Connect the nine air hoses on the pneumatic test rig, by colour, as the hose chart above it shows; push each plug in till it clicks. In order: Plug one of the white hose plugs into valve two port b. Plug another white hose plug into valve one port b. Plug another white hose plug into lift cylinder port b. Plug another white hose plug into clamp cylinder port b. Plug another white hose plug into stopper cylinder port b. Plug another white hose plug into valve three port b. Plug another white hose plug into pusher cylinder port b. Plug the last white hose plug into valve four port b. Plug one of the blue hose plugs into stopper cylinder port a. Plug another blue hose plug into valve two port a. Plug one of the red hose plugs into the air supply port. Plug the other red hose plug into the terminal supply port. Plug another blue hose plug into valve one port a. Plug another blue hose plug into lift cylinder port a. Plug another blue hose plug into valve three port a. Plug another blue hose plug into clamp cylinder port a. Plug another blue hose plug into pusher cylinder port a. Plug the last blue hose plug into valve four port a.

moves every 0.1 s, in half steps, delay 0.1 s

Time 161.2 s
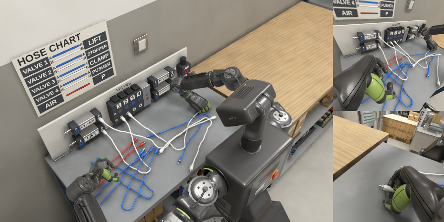C544 R540786549529590534577500436003t518532606i519558608m506543574r490540566l479539560e568716523 L445740413559574532548501412015t517474607i517432608m507456574r490459566l479461560e471721316

Rt502518490i503483489m500500497
Rm500500497r500500497l501500497
Rm500500497r500500497
Rm500500497l501500497
Rm500500497r500500497
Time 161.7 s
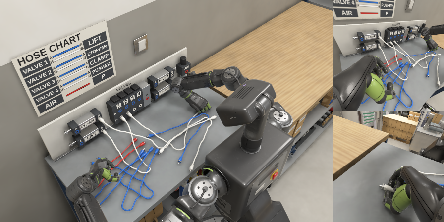C544 R540786549529590534577500436001t518534606i519557608m506543568r490540560l480539555e568716523 L445740413559574532548501412015t517474607i517432608m507456574r490459566l479461560e471721316

hold
R503496499m500500497r500501497l500500498e494494498
R503490499
R502482501
R503472499m500501498r499501498l500501499
R503462499
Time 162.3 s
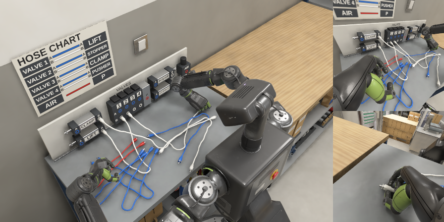C544 R540783549528590534577500436002t518534606i519557608m506544564r490541557l479539552e569713524 L445740413559574532548501412015t517474607i517432608m507456574r490459566l479461560e471720316

R503466499
R503476499m500501499r500502499l500501499
R503488499
hold
hold
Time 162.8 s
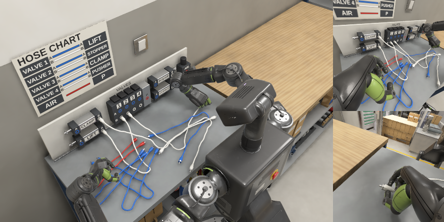C544 R540778549529590534577500436002t518534606i519558608m506545563r490543556l478541551e570711524 L445740413559574532548501412015t517474607i517432608m507456574r490459566l479461560e471720316

hold
hold
hold
R503496502
hold
R503498499
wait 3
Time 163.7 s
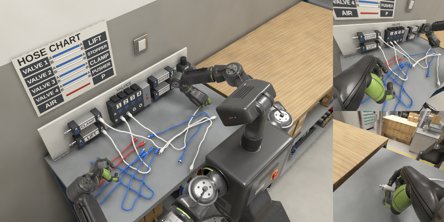C544 R540778549529590534577500436002t518534606i519558608m506545563r490543556l478541551e570711524 L445740413559574532548501412015t517474607i517432608m507456574r490459566l479461560e471720316

R505496496499508502500
R507492493499522502500
R513488485500544500500e504500501
R517486475500566500500e511502505
R515484467500582500500e528510512
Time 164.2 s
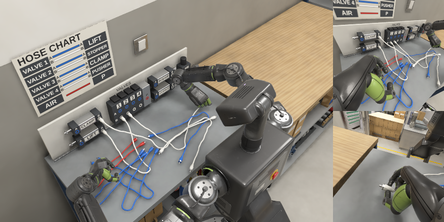C544 R543776546537590523553500415002t518534606i519557608m506545563r490543556l478541551e572711525 L445740413559574532548501412015t517474607i517432608m507456574r490459566l479461560e471721316

R510488461500592500500e542510517
R505494457498596499500e558506518
R500496454497600501500e577502522
R491496457499600502500e589496519
R483496461500598500500e600502513
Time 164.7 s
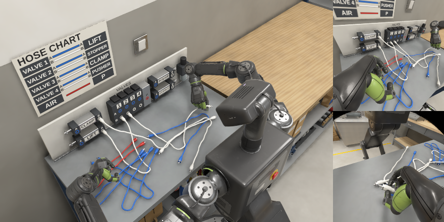C544 R543774533542590485466500406002t518534606i519557608m506545563r490543556l478541551e589712530 L445740413559574532548501412015t517474607i517432608m507456574r490459566l479461560e471721316

R474496467499598502500
R466496472499598502500
R460492477499600502500
R458490483501600503500e594486487
R456486494501598503500e576476484
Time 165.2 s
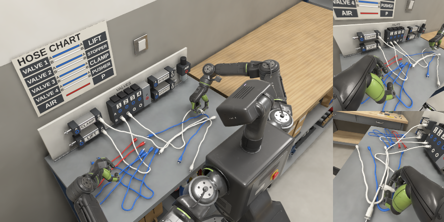C544 R532773525514589457404500471002t518534606i519557608m506545563r490543556l478541551e615711530 L445740414559574532548501412015t517474607i517432608m507456574r490459566l479461560e471721316

R453484502502596501500e555466484
R458484505502582501500e531460487
R467488506501566503500e507452490
R470490508501558503500e487436491
R476494510500550500500e466424489
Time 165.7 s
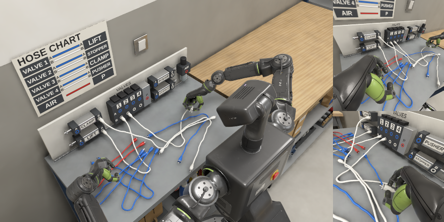C544 R520770526481589459409500541002t518534606i519557608m506545563r490543556l478541551e621699527 L445740413559574532548501412015t517474607i517432608m507456574r490459566l479461560e471721316

R486496510500538500500e466436489
R493500510500530500500e480468494
R493502510500528500500e488490499
R492502512500528500500e499512504
R489500512500528500500e506532509
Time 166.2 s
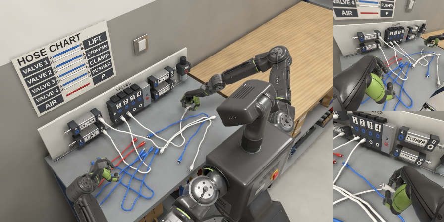C544 R516770529470589466425500566002t518534606i519557608m506545563r490543556l478541551e616691526 L445740413559574532548501412015t517474607i517432608m507456574r490459566l479461560e471721316

R491500513500530500500e509542511
R490504518500542500500e505554513
R484510530500564500500e483564518
R479514544500584500500e452548518
R480512550501594503500e420524513
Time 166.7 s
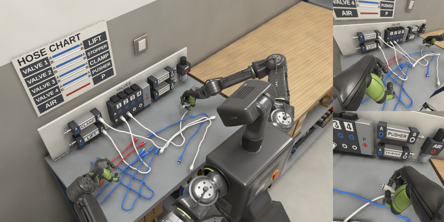C544 R511772536458589484466501594002t518534606i519557608m506545563r490543556l478541551e612705529 L445740413559574532548501412015t517474607i517432608m507456574r490459566l479461560e471721316

R486508549496596502500e408508507
R498502549488592504500e421502502
R506498555477586506500e442506499
R507496563464576514500e467508499
R501494569461566522500e478510500
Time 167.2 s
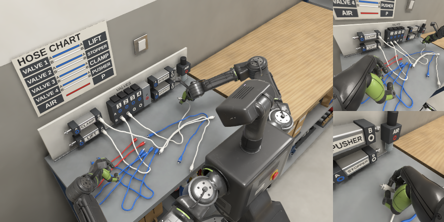C544 R509773553450587507546519587002t518534606i519558608m506545563r490543556l478541551e595707530 L445740413559574532548501412015t517474607i517432608m507456574r490459566l479461560e471721316

R490496571465552522500e478514500
R478500567475538519500
R477508552486522510500
R479512534495510504500
R486508520
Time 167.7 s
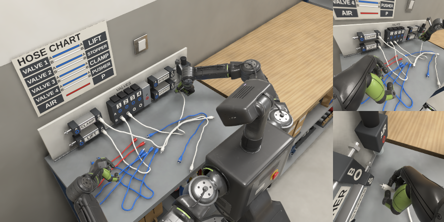C544 R503775568442581506566543562002t518534606i519558608m506545563r490543556l478541551e587712529 L445740413559574532548501412015t517474607i517432608m507456574r490459566l479461560e471721316

R496504509
hold
hold
hold
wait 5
R499500504497496498500
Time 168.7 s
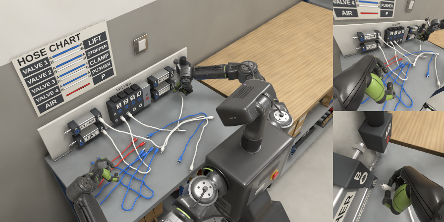C544 R502775569441581507566542562002t518534606i519558608m506545563r490543556l478541551e586712529 L445740413559574532548501412015t517474607i517432608m507456574r490459566l479461560e471721316

R498502511493490493500
R498502511491488492500
R496500509493490493500
R496500509495494497500
R497500508
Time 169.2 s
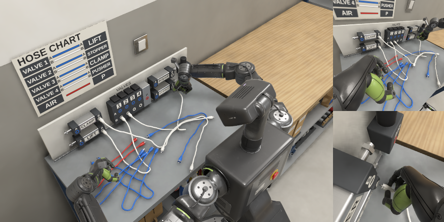C544 R501776571446584498563542565002t518534606i519557608m506545563r490543556l478541551e582713528 L445740413559574532548501412015t517474607i517432608m507456574r490459566l479461560e471721316

R499498504
R501494503
R501492503
R501492503
R499492502
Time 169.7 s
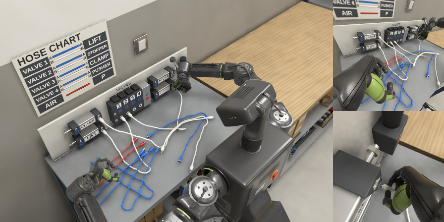C544 R501776572446584497563543565002t517534606i519557608m506545563r490543556l478541551e581713528 L445740413559574532548501412015t517474607i517432608m507456574r490459566l479461560e471721316

R499492502
R501490503
R501488503
hold
R498494503
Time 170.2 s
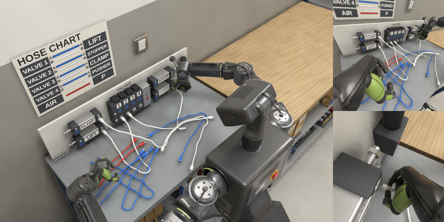C544 R501775572446584497563543565002t517534606i519558608m506545563r490543556l478541551e580713528 L445740413559574532548501412015t517474607i517432608m507456574r490459566l479461560e471721316

hold
hold
hold
R496494502
R492492504
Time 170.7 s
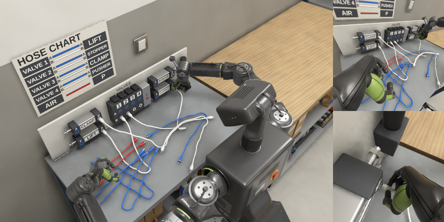C544 R500775573446584497563543565002t517534606i519558608m506545563r490543556l478541551e580713528 L445740413559574532548501412015t517474607i517432608m507456574r490459566l479461560e471721316

R488490507
R487490508
R485488511502498501500
R484490513
R486494510
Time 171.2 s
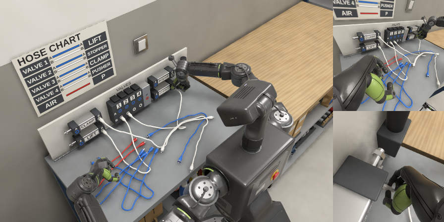C544 R499775574447585496564542565002t516535605i519558608m506545563r490543556l478541551e577714527 L445740413559574532548501412015t517474607i517432608m507456574r490459566l479461560e471721316

R487498508
R487498508
hold
hold
R494498505504502505500
R500498500509504508500e520488506
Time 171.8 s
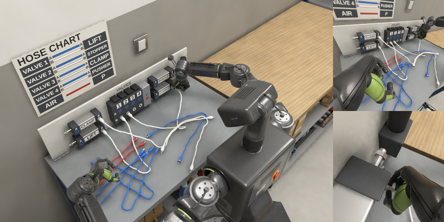C544 R499775574446584497564542565002t516535605i519558608m506545563r490543556l478541551e577714527 L446740413559574532548501412015t517474607i517432608m507456574r490459566l479461560e471721316

R503498499510504510500
R504498498509504508500
hold
R503496499501500503500
hold
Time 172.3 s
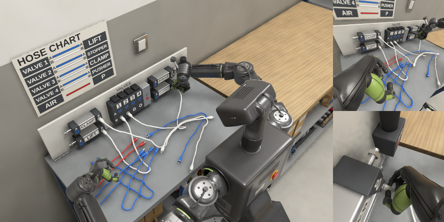C544 R499775574441581505563542565002t517535605i519558608m506545563r490543556l478541551e581713528 L445740413559574532548501412015t517474607i517432608m507456574r490459566l479461560e471721316

hold
R502496501t501509496i501490495
Rt500500499i500499500
Rt500498501i500502500
Rt500496500i500504499
Rt500493499i500509499m500499503r500499502l500499502
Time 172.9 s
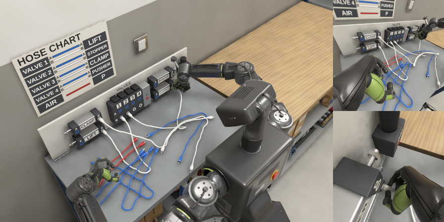C544 R499774574441581504563543565005t517533606i518560609m506545563r490543556l478541551e582713528 L445740413559574532548501412015t517474607i517432608m507456574r490459566l479461560e471721316

Rt500492500i499509499m500499506r500497503l501498503
Rt500495501i499505500r500498506l500499505
Rt500499501m500500506r500499504
Rm500500505r500500503l500500502
Rm500499505r500500502l501500502
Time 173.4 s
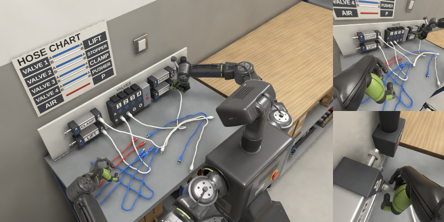C544 R499775574441581504563543565015t517526606i517568608m506544570r490540561l478540556e582713528 L445740413559574532548501412015t517474607i517432608m507456574r490459566l479461560e471721316

R504496501r500500502
R508492498r500500502
R517480490r500500502l500500502
R525464481500498500500r500500502
R528450470500492500500t499488502i498511501r500500502
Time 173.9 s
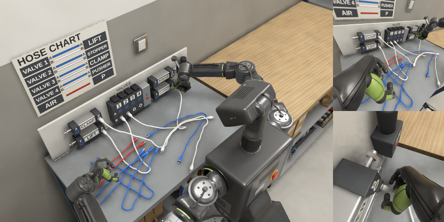C544 R501772572441581504563543565014t517526606i517568608m506543574r490540564l479539558e586710529 L445740413559574532548501412015t517474607i517432608m507456574r490459566l479461560e471721316

R522440457501480498500t499485511i498520515
R513442439501466496500t499477517i498532517
R501454421502450494500t498471514i500525512e534470499
R492472405503438492500t501477506
R486488396503432492500t500487501i501505499
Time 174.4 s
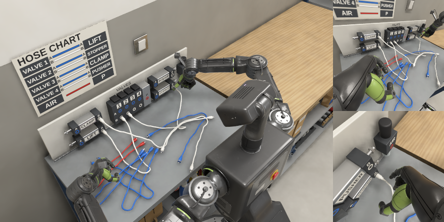C544 R504758556445583488541539582061t515497624i515602625m506543574r490540566l479539559e597703530 L445740413559574532548501412015t517474607i517432608m507456574r490459566l479461560e471721316

R485496391505428493500t500495499
R486496389506428495500
R486498389506428495500e494494498
R486500386506428495500e485490497
R488500387508428496500
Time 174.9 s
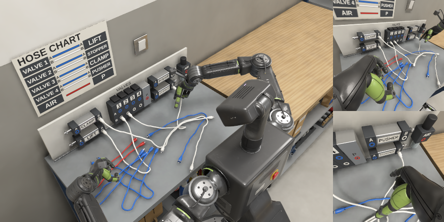C544 R501758524468587463482533593071t515488623i516605624m506543574r490540566l479539559e597702529 L445740413559574532548501412015t517474607i517432608m507456574r490459566l479461560e471721316

R486502386508428498500
R486510386508428498500
R486516386507430500500e457502495
R488520387507432500500
R489524388509432501500
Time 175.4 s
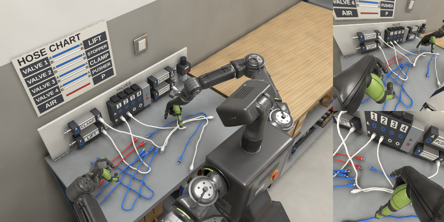C544 R498761492498591459427527563072t515488623i516606624m506543574r490540566l479539559e586702528 L445740413559574532548501412015t517474607i517432608m507456574r490459566l479461560e471721316

R491530397508436503500
R492536409505444503500
R495542433503458502500
R499548463503476502500e470520491
R501546484501490503500
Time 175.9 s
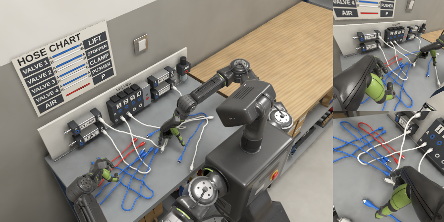C544 R496771469516594468405523521072t515488623i516606624m506543574r490540566l479539559e573708525 L445740413559574532548501412015t517474607i517432608m507456574r490459566l479461560e471721316

R506536499
R514522507
R528510512
R543504512
R555500511
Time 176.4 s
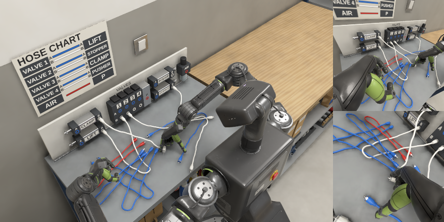C544 R500779470515594469404522519072t515488623i516606624m506543574r490540566l479539559e577712527 L445740413559574532548501412015t517474607i517432608m507456574r490459566l479461560e471721316

R553496507i499500500
R538488504
R521472502t500515501i499488502
R503454499t500516501i500488502
R495436497t500514498i500488501e496460495
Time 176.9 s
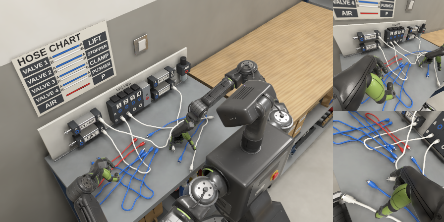C544 R509775471515594469404522519061t515495624i515599625m506543574r490540566l479539559e585709529 L445740413559574532548501412015t517474607i517432608m507456574r490459566l479461560e471721316

R497422498t500509493i500489492e500450493
R498420499t501511485i500489488e505454493
R501424498t501510485i501488483e506460492
R503436499t501512489i501490489
R504462501t501512495i502489494
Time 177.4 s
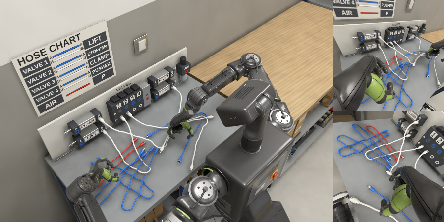C544 R508755471515594469404522519032t516514610i516579611m506543574r490540566l479539559e587698527 L445740413559574532548501412015t517474607i517432608m507456574r490459566l479461560e471721316

R502480501i501490498
R502492501t500503499i501494499
Ri501496500
Ri500498500
R503498499t500501500i500499500
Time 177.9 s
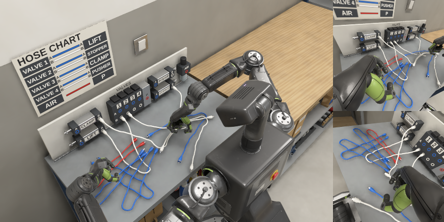C544 R508752471515594469404522519017t517523606i517568608m506543574r490540566l479539559e587697527 L445740413559574532548501412015t517474607i517432608m507456574r490459566l479461560e471721316

Rt500499500i500499500
R505498503500496500500t501503500i500500501
R508500510499490502500t500502499i500498499
R516502523498476503500t501503500i500501500
R526506540497458505500t500501500
